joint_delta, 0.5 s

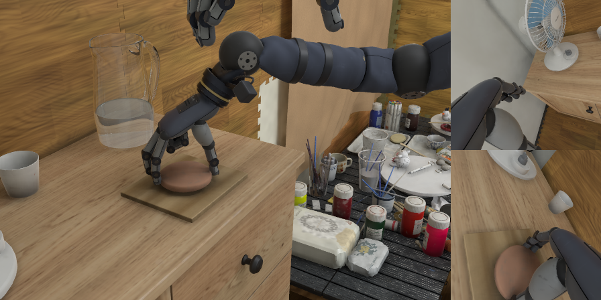R joints 41 47 -23 73 50 -65 3, 645 -445 30, 0 0 -100, 100 0 0, 84, tips 15 -5 125, 24 93 126, 6 94 125, -11 42 56, -22 41 51. L joints 114 -4 -84 60 -105 89 -116, 602 -103 361, 0 0 -100, -100 0 0, 96, tips 15 12 123, 21 -106 124, 4 -106 125, -13 -107 122, -28 -104 102. Torso joints 555. Camera 732 335 468, -18 -87 -45, -98 21 -1

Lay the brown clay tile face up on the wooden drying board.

R493497500494499511497485t500506501i500498500m500497500r500500500l501499500 L500499500499500500499500
